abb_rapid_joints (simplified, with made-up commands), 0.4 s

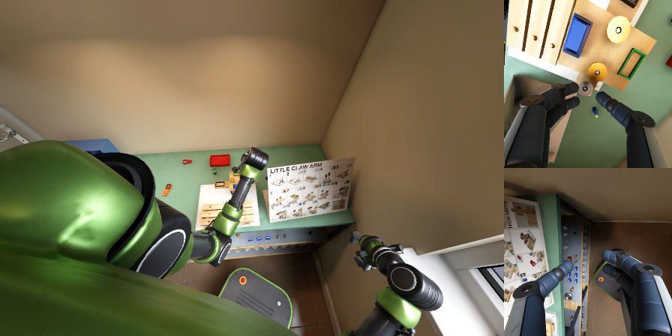R joints 17 -20 142 35 -83 129, 400 -241 982, 26 -1 -97, -75 -63 -19, 41, tips 0 -30 145, 12 28 147, -12 29 147. L joints -1 6 113 -31 -91 -137, 524 273 946, 1 1 -100, 63 78 2, 24, tips 0 20 145, 12 -22 147, -12 -19 146. Torso joints 657. Base. Camera 99 35 1655, 54 28 -79, 46 -89 0
T_ROB_R: MoveAbsJ [16.7,-20.1,142.4,35.3,-82.7,129.0], v10, fine, tool0;
T_ROB_R: g_MoveTo 41.4;
T_ROB_R: Set_thumb [0.0,-29.9,145.1];
T_ROB_R: Set_index [11.5,28.5,146.6];
T_ROB_R: Set_middle [-11.5,28.8,146.9];
T_ROB_L: MoveAbsJ [-0.8,6.4,113.5,-31.0,-91.3,-136.9], v10, fine, tool0;
T_ROB_L: g_MoveTo 23.7;
T_ROB_L: Set_thumb [0.0,20.4,145.1];
T_ROB_L: Set_index [11.5,-21.8,146.5];
T_ROB_L: Set_middle [-11.5,-19.1,146.4];
Set_torso [656.7];
Set_base [0.0,0.0,0.0];

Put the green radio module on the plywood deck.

T_ROB_R: g_MoveTo 41.7;
T_ROB_R: Set_thumb [0.0,-29.2,145.1];
T_ROB_R: Set_index [11.5,28.6,146.5];
T_ROB_R: Set_middle [-11.5,29.5,146.8];
T_ROB_L: MoveAbsJ [6.7,13.2,112.6,-36.5,-101.5,-131.8], v200, fine, tool0;
T_ROB_L: g_MoveTo 37.2;
T_ROB_L: Set_thumb [0.0,27.6,145.2];
T_ROB_L: Set_index [11.5,-27.7,146.7];
T_ROB_L: Set_middle [-11.5,-27.1,146.4];
Set_base [0.1,-0.1,0.0];
